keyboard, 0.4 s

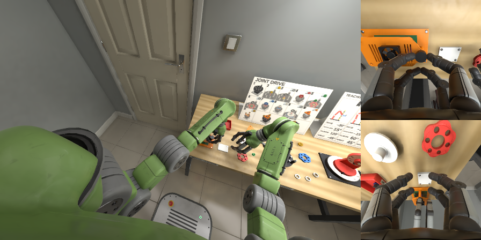R 319 637 320, -43 89 15, -33 0 -95, 31, tips 19 -24 147, 18 24 146, -18 23 146, -18 -23 147. L 188 636 355, -3 100 -7, 94 0 -35, 21, tips 18 18 146, 18 -19 146, -18 -6 146, -18 6 146. Base. Camera 698, 0 79 62, 100 0 0

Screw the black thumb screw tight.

R> x1 L> a2 e6 x18 thumb 0 -19 -13 index 0 26 -20 middle 0 27 -24 ring 0 -27 -24
